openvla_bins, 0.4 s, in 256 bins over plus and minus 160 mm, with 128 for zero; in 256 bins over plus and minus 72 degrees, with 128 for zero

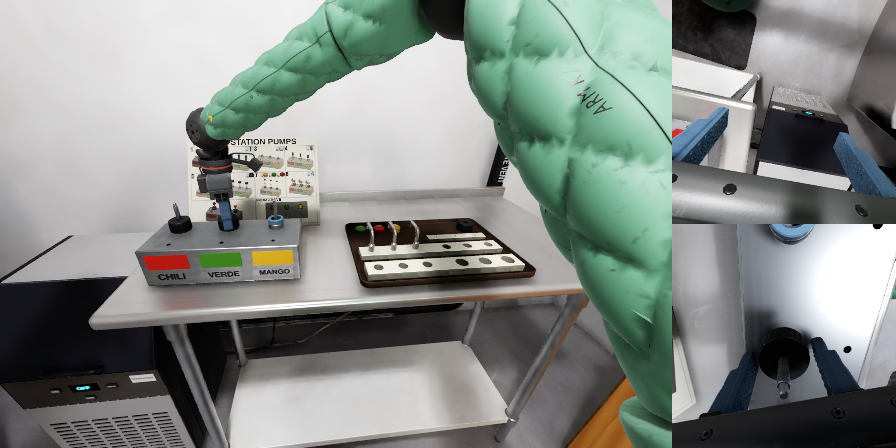R -266 -12 645, -1 89 46, 36 43 -83, 56. L -551 -4 311, -1 89 46, -99 4 -10, 110. Base. Head -6 27. Camera 1343, 1 -89 -46

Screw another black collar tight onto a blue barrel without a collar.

128 128 128 128 118 123 134 128 128 128 128 128 128 255 128 128 128 128 128
